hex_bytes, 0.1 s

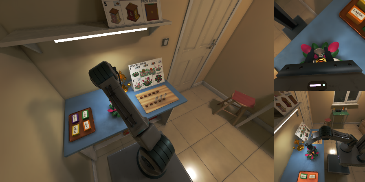R -181 721 482, -11 90 -41, -97 0 25, 34. Base. Camera 1627, 0 72 69, 100 0 0

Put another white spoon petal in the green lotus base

7F380B802800800800FFF800800800
